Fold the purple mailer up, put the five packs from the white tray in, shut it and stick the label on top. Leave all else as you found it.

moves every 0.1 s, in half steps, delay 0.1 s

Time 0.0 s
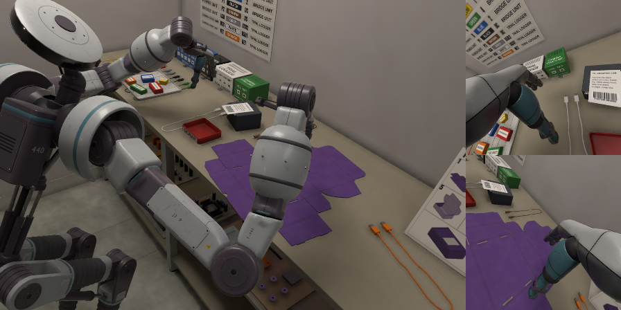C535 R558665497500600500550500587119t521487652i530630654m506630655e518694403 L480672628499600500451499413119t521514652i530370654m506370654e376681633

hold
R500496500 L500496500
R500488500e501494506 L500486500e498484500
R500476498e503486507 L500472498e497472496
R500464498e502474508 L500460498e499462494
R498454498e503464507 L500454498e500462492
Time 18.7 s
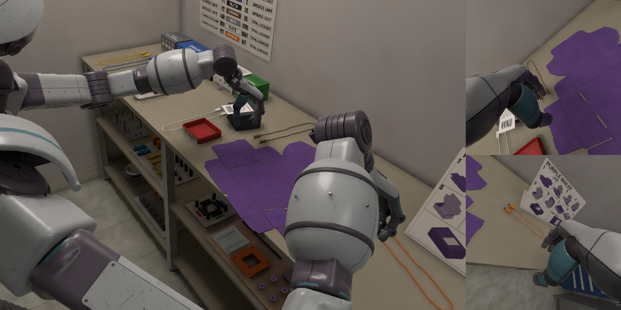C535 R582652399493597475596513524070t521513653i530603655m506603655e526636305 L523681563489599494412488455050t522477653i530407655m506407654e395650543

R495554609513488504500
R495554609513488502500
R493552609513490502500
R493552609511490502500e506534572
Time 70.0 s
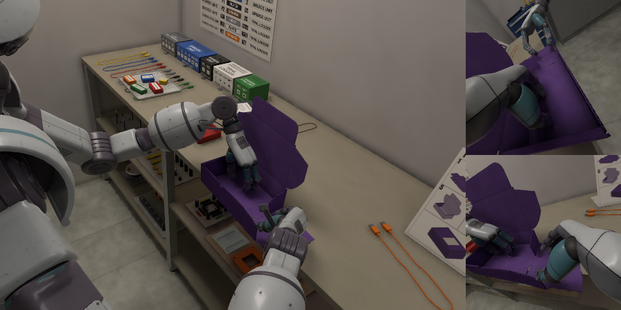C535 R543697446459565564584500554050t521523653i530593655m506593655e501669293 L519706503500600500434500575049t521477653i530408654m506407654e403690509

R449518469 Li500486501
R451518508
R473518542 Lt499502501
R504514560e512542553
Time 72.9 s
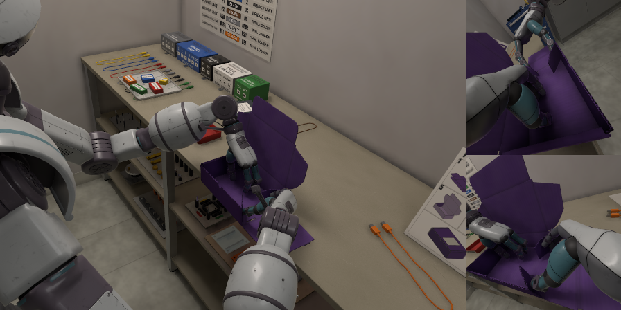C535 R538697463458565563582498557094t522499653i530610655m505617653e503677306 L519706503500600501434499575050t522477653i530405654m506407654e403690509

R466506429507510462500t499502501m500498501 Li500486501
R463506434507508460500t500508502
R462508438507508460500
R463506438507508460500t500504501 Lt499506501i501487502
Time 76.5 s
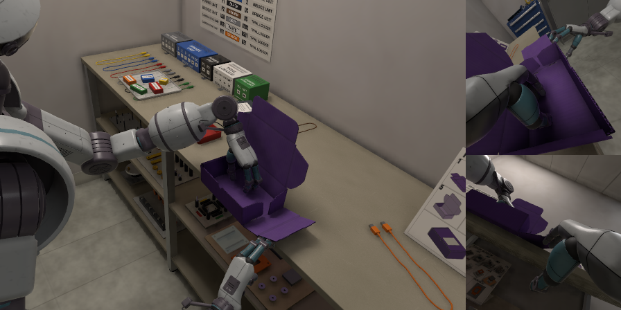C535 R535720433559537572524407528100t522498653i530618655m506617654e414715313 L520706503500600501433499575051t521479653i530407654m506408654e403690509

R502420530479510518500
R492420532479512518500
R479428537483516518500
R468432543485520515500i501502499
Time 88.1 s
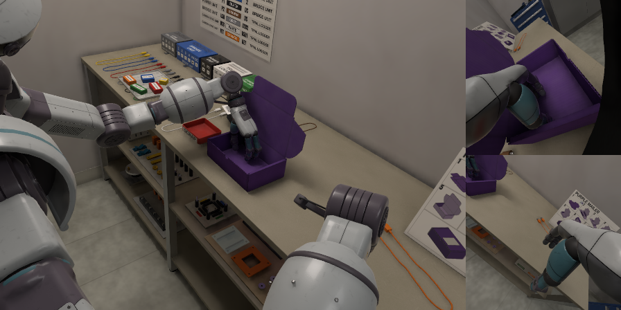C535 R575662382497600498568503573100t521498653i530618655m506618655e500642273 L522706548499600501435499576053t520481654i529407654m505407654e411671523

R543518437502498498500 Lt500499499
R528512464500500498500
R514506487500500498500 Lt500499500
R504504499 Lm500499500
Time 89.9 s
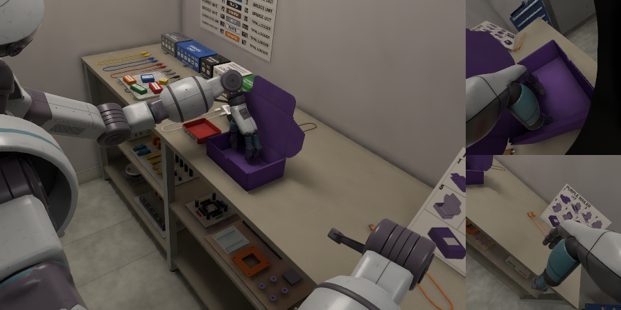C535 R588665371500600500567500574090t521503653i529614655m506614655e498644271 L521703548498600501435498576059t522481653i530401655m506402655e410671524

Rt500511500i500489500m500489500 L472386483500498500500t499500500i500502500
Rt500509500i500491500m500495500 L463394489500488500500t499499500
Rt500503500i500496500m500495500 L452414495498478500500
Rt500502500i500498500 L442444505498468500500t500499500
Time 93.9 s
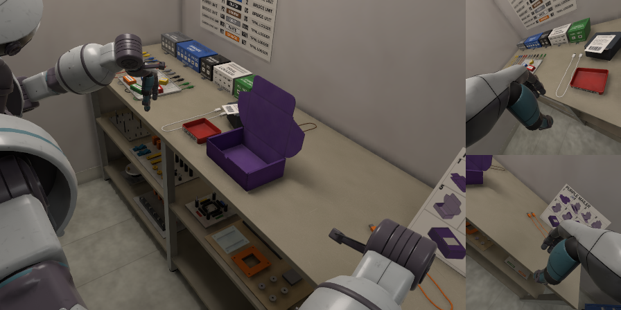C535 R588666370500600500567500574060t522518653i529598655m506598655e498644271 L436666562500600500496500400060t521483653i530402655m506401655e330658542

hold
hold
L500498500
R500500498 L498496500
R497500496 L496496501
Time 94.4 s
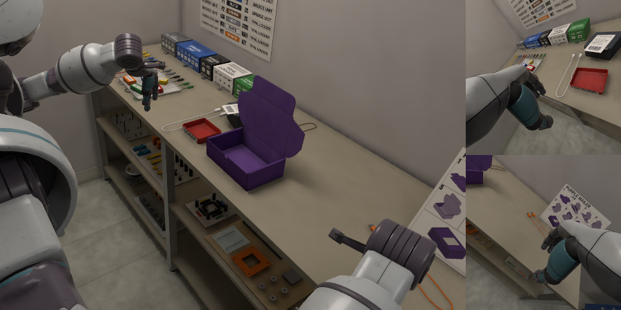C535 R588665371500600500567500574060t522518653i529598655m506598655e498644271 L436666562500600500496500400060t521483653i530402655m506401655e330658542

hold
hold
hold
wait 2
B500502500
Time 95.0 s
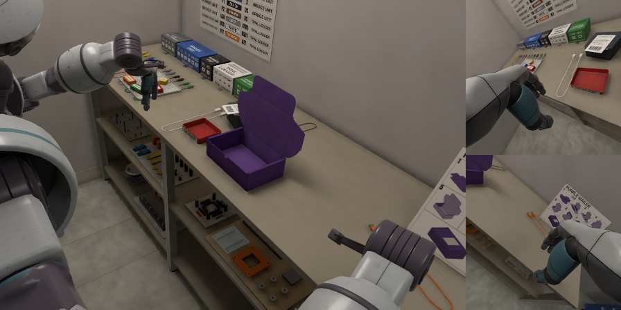C535 R588666370500600500567500574060t522518653i529598655m506598655e497644270 L436666562500600500496500400060t521483653i530402655m506401655e330658542

B501505500
B503508500
L498502502 B504512500
R501500504 B505515500
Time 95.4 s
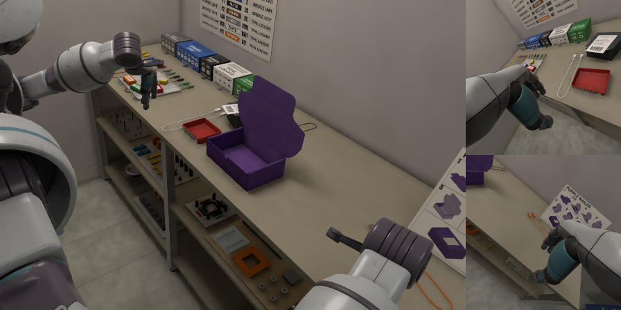C535 R587665372500600500567500574060t522518653i529598655m506598655e497644272 L435665564500600500496500400060t521483653i530402655m506401655e329658543

B505519500
B506522500
B507525500
B508527500
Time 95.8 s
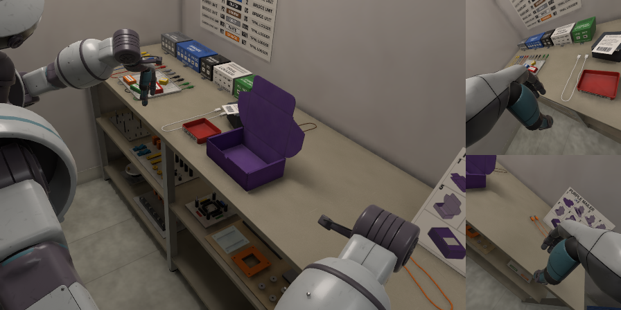C535 R584666380500600500567500574060t522518653i529598655m506598655e494644279 L432666572500600500496500400060t521483653i530402655m506401655e327658550

B509530500
B510532500
B511535500
B511537500
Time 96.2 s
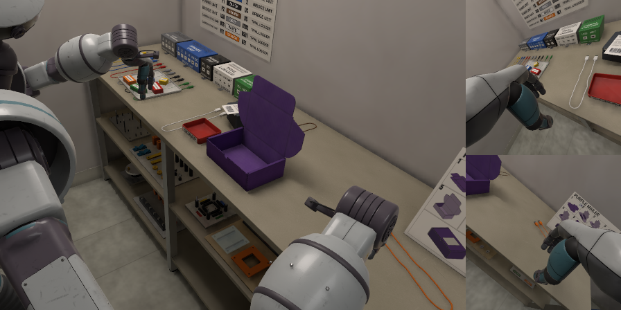C535 R580666392500600500567500574060t522518653i529598655m506598655e490644291 L428666584500600500496500400060t521483653i530402655m506401655e323658562

B511539499
B511540499
B512541499
B512541500
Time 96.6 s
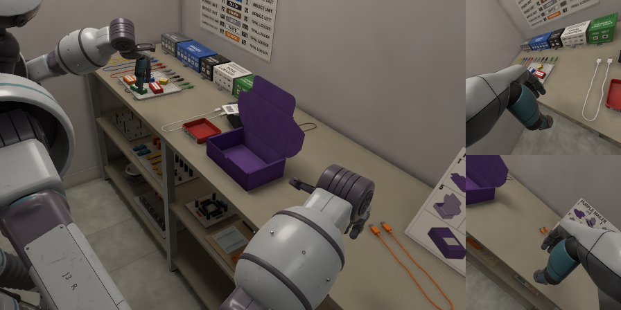C535 R574665407500600500567500574060t522518653i529598655m506598655e484644305 L423666599500600500495500400060t521483653i530402655m506401655e317658577

B513542500
B513543500
B513543500
B512542500
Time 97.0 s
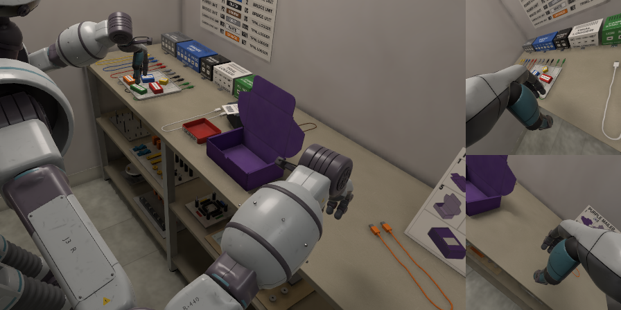C535 R569666423500600500567500574060t522518653i529598655m506598655e478644322 L417666616500600500495500400060t521483653i530402655m506401655e312658594

B512541500
B512541499
B512540499
B511538500
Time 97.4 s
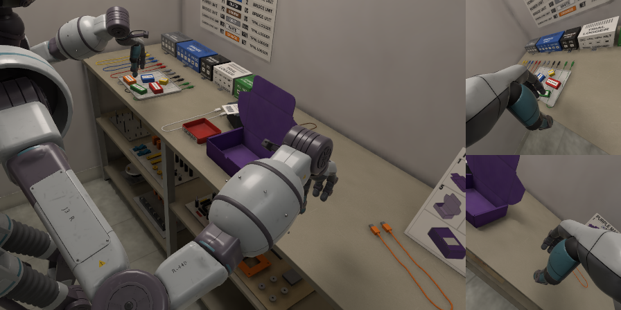C535 R562665439500600500568500574060t522518653i529598655m506598655e472644338 L411666632500600500495500400060t521483653i530402655m506401655e306658610

B511536500
B510534500
B509532499
B508529500
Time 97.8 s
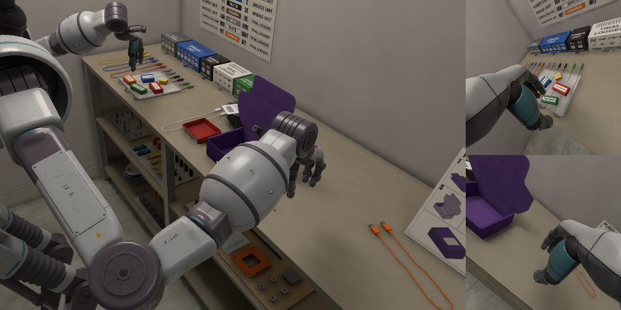C535 R557665454500600500568500574060t522518653i529598655m506598655e467644353 L406666646500600500495500400060t521483653i530402655m506401655e301658625

B508527500
B507524500
B506521500
B505517500
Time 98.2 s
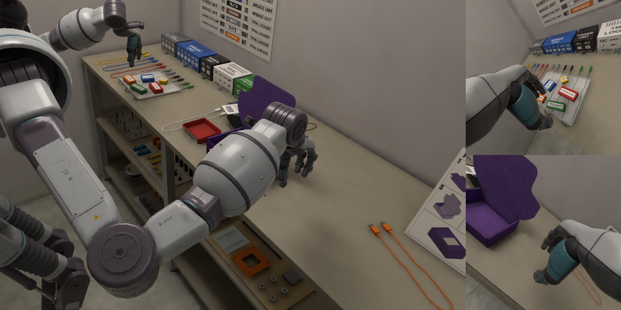C535 R554665464500600500568500574060t522518653i529598655m506598655e463644363 L402666657500600500495500400060t521483653i530402655m506401655e297658635

B505514500
B504510500
B502507500
hold
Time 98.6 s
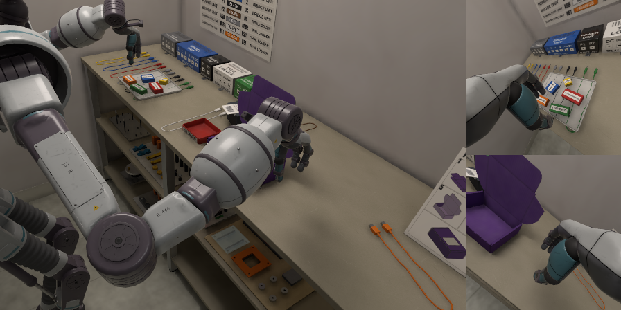C535 R552665469500600500568500574060t522518653i529598655m506598655e461644369 L401666662500600500495500400060t521483653i530402655m506401655e295658641

hold
hold
hold
hold
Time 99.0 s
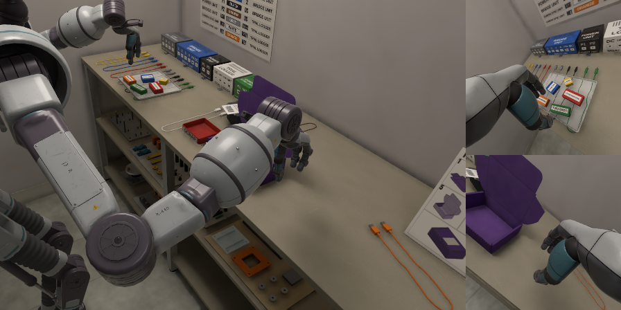C535 R552665469500600500568500574060t522518653i529598655m506598655e461644370 L400666662500600500495500400060t521483653i530402655m506401655e294658642

hold
hold
hold
hold
L502502508500508500500t500502500i500497500m500498500e487484505
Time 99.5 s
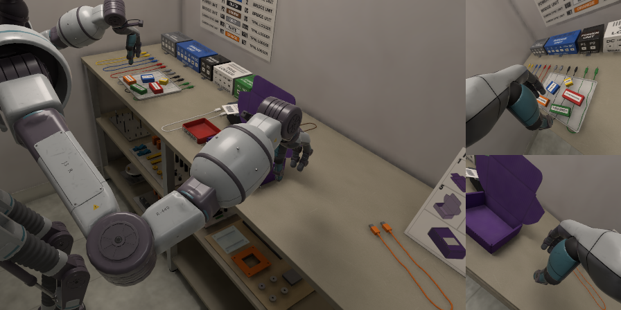C535 R552665469500600500568500574060t522518653i529598655m506598655e461644370 L400666662500600500495500400060t521483653i530402655m506401655e294658642

L504504520500516500500t500506500i500494500m500494500e469466508
L505506534500528500500t500508500i500492500m500493500e451444511
L506506542500536498500e444444507
L507510546500540498500
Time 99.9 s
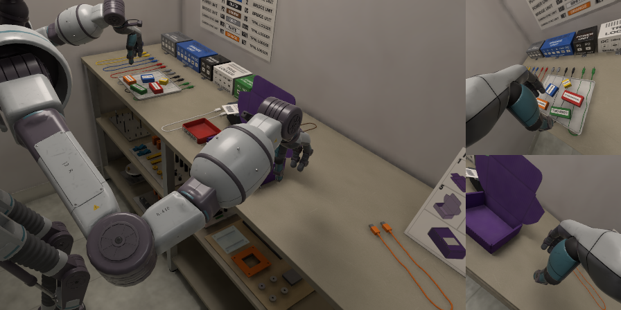C535 R552665469500600500568500574060t522518653i529598655m506598655e461644370 L401666665499600500485500401070t521487653i530397655m506397655e290652643

L507508548500542498500
L507508548502542498500e458476494
L507508548502542498500e466486492
L507510546502542498500
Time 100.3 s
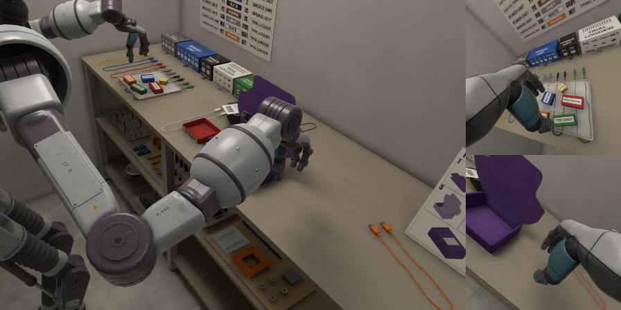C535 R552665469500600500568500574060t522518653i529598655m506598655e461644370 L403668675499600500458499409076t521490653i530394655m506394655e281645643

L507510548500542498500
L507508548500542498500
L509510547500542498500
L509512547502542498500
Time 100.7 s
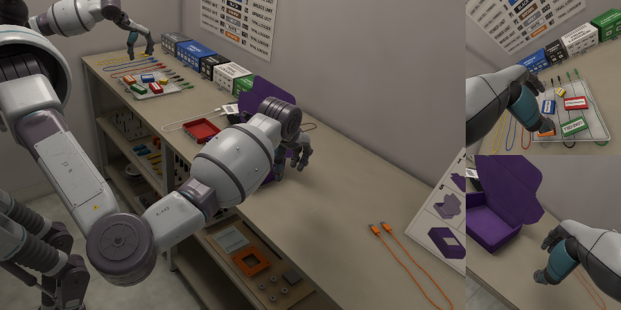C535 R552665469500600500568500574060t522518653i529598655m506598655e461644370 L404670684499600500433499425076t521490653i530394655m506394655e277643643

L507518548502542498500
L507528548500542498500
L509540545500540498500
L508564539500534498500
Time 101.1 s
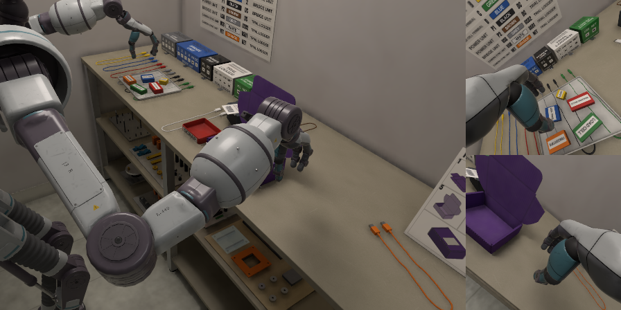C535 R552665469500600500568500574060t522518653i529598655m506598655e461644370 L406673693499600500415499448076t521490653i530394655m506394655e278642643

L504582530502524500500
L501578514500512500500
L501554504
L500526500
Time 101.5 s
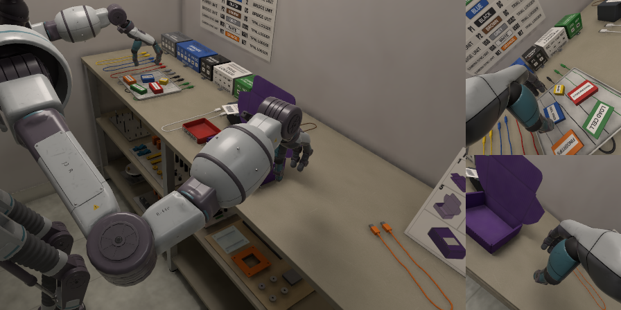C535 R552666469500600500568500574060t522518653i529598655m506598655e461644370 L407688699500600500407499465076t521490653i530394655m506394655e282648642

hold
hold
hold
L492522500
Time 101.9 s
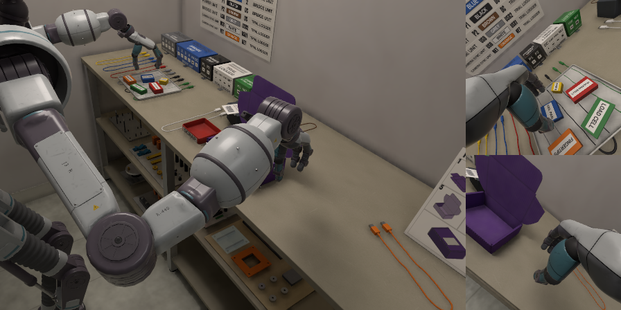C535 R552665469500600500568500574060t522518653i529598655m506598655e461644370 L407691699500600500407500464076t521490653i530394655m506394655e281650642

L485544499
L484556499
L490550500
L496542501
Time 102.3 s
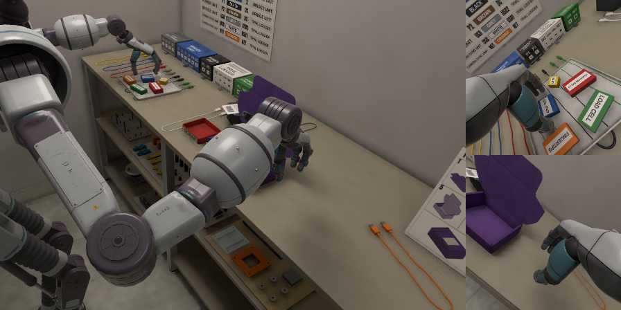C535 R552665469500600500568500574060t522518653i529598655m506598655e461644370 L404699699500600500407500464076t521490653i530394655m506394655e279651640

L500534500
L502518502
L500508500
hold
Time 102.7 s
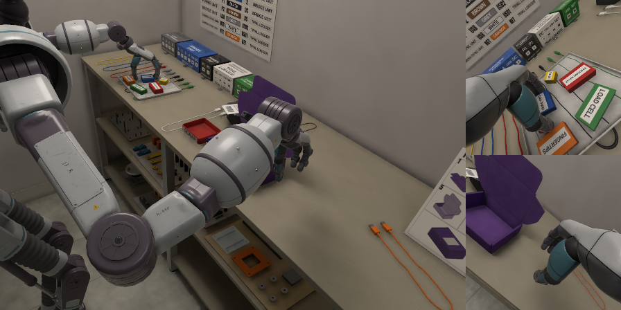C535 R552666469500600500568500574060t522518653i529598655m506598655e461644370 L404705699500600500407500464076t521490653i530394655m506394655e279654639

hold
hold
Lt500494500i500504500m500504500
Lt500493500i500505500m500505500
Li500505500m500505500
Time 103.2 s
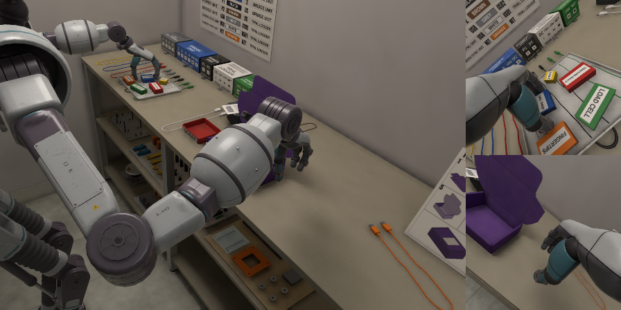C535 R552665469500600500568500574060t522518653i529598655m506598655e461644370 L404705699500600500407500464075t521490653i530394655m506395655e279654639

Lt500495500i500505500m500505500
Li500505500m500505500
Lt500497500i500505500m500505500
Lt500497500i500505500m500505500
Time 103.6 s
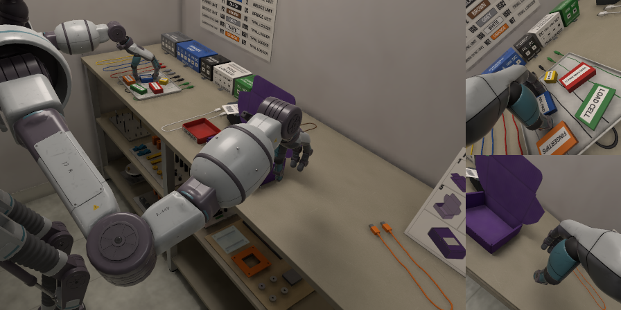C535 R552665469500600500568500574060t522518653i529598655m506598655e461644370 L404705699500600500407500464061t521482653i530401655m506401655e279654639

Lt500496500i500505500m500505500
Lt500501500i500505500m500505500
Lt500497500i500501500m500501500
Lt501491499i500504499m500501499
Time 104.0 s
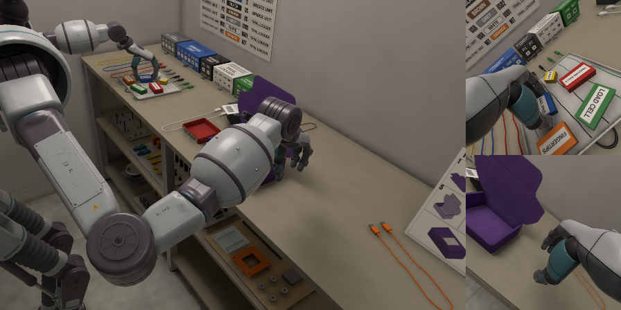C535 R552665469500600500568500574060t522518653i529598655m506598655e461644370 L404705699500600500407500464055t521481653i530406655m506406655e279654639

Lt501484498i500506499m500502499
Li500507499m500504499
Lt501485498i500510499m500506499
Lm500507499
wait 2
L500488500
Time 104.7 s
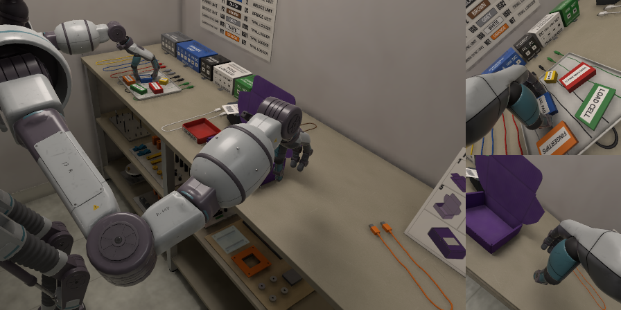C535 R552665469500600500568500574060t522518653i529598655m506598655e461644370 L404705699500600500407500464053t522480653i530406655m506406655e279654639

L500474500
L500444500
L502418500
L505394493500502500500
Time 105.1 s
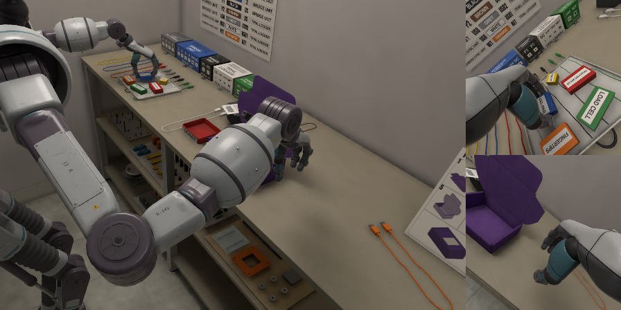C535 R552665469500600500568500574060t522518653i529598655m506598655e461644370 L404700699500600500407500464053t522480653i530406655m506406655e279652640

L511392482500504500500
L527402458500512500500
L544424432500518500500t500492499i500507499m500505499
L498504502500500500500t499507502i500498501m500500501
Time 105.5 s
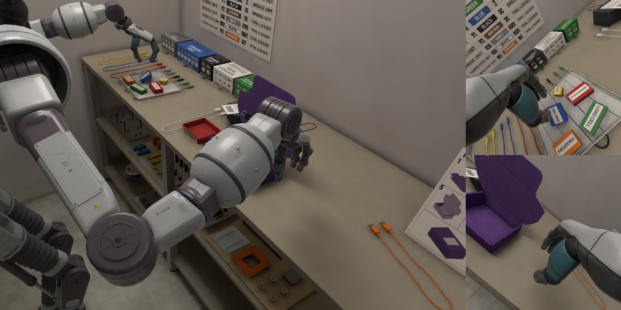C535 R552665469500600500568500574060t522518653i529598655m506598655e461644370 L407679695500600500405500468032t522466651i530415654m506412654e280645643

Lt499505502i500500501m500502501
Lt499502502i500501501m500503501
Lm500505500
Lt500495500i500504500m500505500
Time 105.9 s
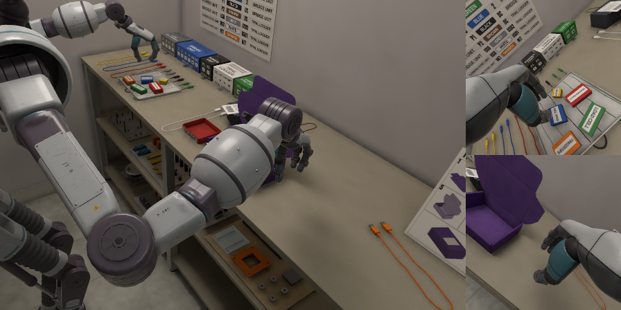C535 R552665469500600500568500574060t522518653i529598655m506598655e461644370 L406679695500600500405500468034t521469653i530416654m506414655e280645643

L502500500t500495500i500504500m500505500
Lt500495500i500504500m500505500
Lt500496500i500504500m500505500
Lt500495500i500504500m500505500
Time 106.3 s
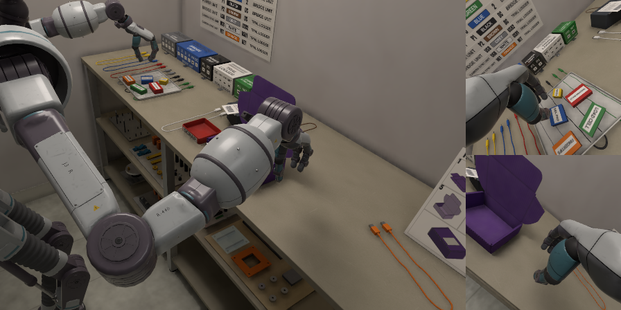C535 R552666469500600500568500574060t522518653i529598655m506598655e461644370 L407679695500600500405500468022t522463653i530421654m506421655e280645643

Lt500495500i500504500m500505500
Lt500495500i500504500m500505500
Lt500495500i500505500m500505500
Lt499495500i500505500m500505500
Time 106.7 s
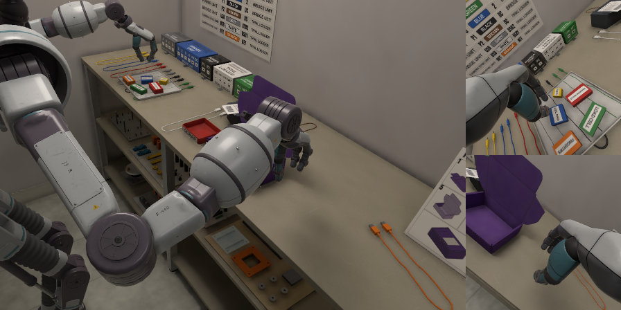C535 R552665469500600500568500574060t522518653i529598655m506598655e461644370 L406679696500600500405500468011t522458653i530426654m506427655e280645643

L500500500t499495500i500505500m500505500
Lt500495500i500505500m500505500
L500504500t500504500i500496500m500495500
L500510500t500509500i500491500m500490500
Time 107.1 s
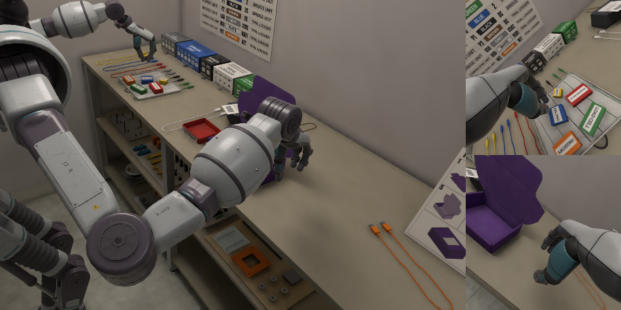C535 R552665469500600500568500574060t522518653i529598655m506598655e461644370 L406679696500600500405500468000t521452654i530432655m506433655e280645643

L500524500500504500500t500513500i500487500m500487500
L500542502500508500500t500512500i500488500m500488500
L500560502500512500500t500512500i500489500m500488500
L500572502500514500500t500512500i500489500m500488500
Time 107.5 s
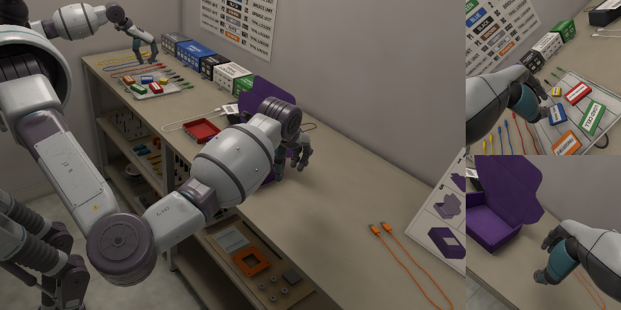C535 R552665469500600500568500574060t522518653i529598655m506598655e461644370 L407684696500600501405500470022t521463654i530420655m506421655e280647642

L500572502500512500500t500512500i500489500m500488500
L500566502500508500500t500512500i500488500m500489500
L500552500t500512500i500489500m500489500
L498540500t500512500i500489500m500489500
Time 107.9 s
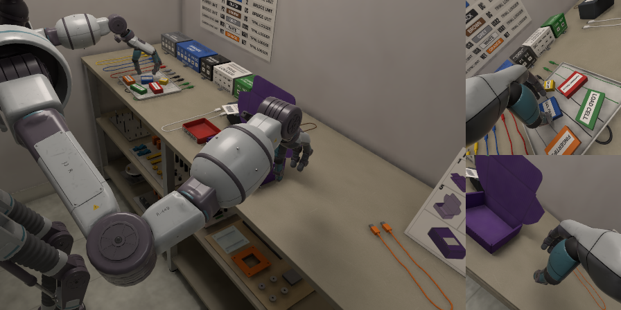C535 R552665469500600500568500574060t522518653i529598655m506598655e461644370 L407698696500600500402500478051t521477654i530406655m506406655e281652640

L500528500t500509500i500491500m500491500
L502518500
L500510500
L500504500
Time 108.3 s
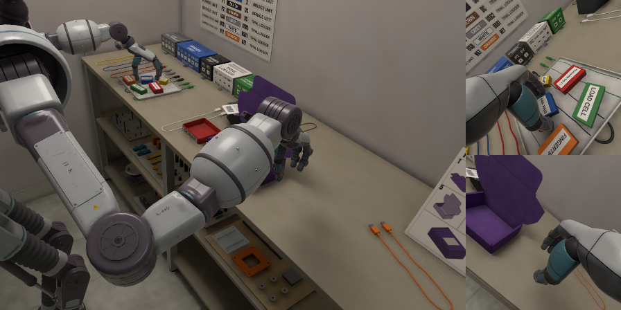C535 R552665469500600500568500574060t522518653i529598655m506598655e461644370 L407704696500600500402500478074t521489654i530395655m506394655e282655639

hold
L500500500
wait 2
L500504500
L500508500
L500510500
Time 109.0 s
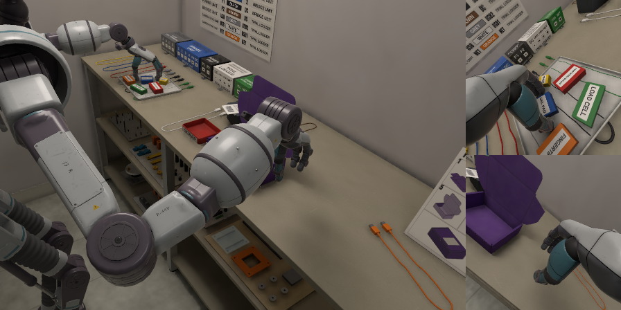C535 R552665469500600500568500574060t522518653i529598655m506598655e461644370 L407705696500600500402500478075t521490654i530394655m506394655e282655639

L500510500
L500500500
hold
hold
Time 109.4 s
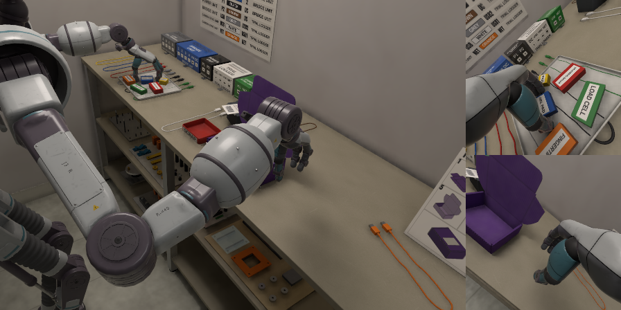C535 R552665469500600500568500574060t522518653i529598655m506598655e461644370 L407706696500600500402500478076t521490654i530394655m506394655e282656639

hold
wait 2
Lt500499500i500501500m500501500
Lt500496500i500504500m500504500
Lt500495500i500505500m500505500
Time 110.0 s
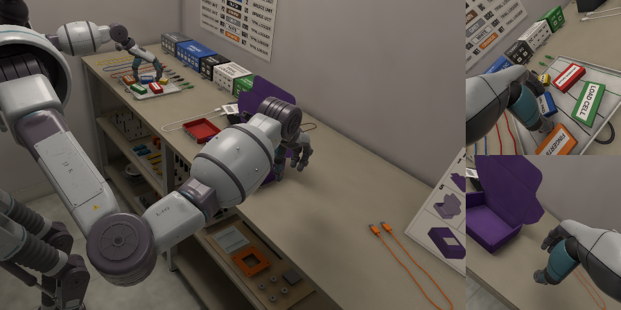C535 R552665469500600500568500574060t522518653i529598655m506598655e461644370 L407706696500600500402500478075t521490654i530394655m506394655e282656639

Li500505500m500505500
Lt500496500i500505500m500505500
Lt500496500i500505500m500505500
Li500505500m500505500
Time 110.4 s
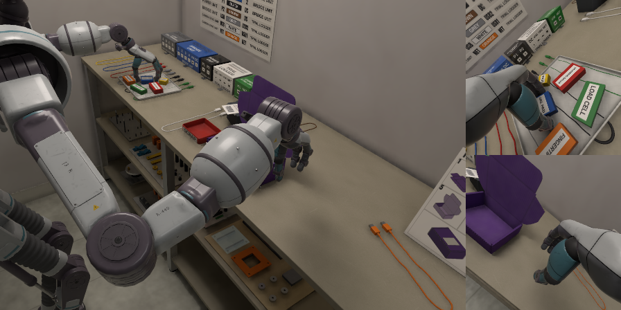C535 R552665469500600500568500574060t522518653i529598655m506598655e461644370 L407706696500600500402500478064t521485654i530401655m506400655e282656639

Lt500496500i500505500m500505500
Lt500496500i500505500m500505500
Lt500496500i500505500m500505500
Lt500501500i500501500m500502500
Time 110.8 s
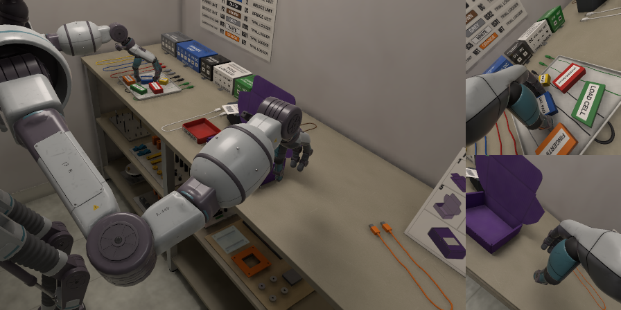C535 R552665469500600500568500574060t522518653i529598655m506598655e461644370 L407706696500600500402500478056t521483654i530406655m506406655e282656639

Lt500494499i500503499m500501499
Lt501487499i500506499m500503499
Lt501480497i500511498m500505498
hold
Lt501481497i499512498m500508498
L500498500
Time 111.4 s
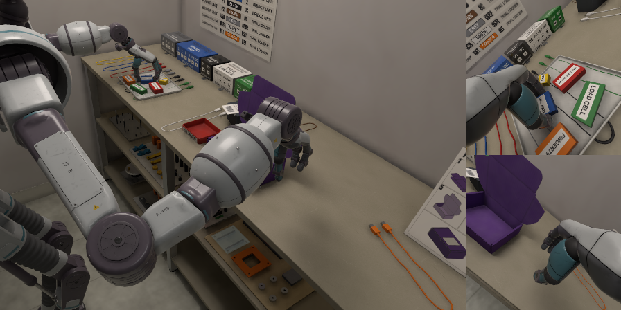C535 R552665469500600500568500574060t522518653i529598655m506598655e461644370 L407706696500600500402500478053t521480653i530407654m506407654e282656639

L500490500
L500474500
L500446500
L500420500
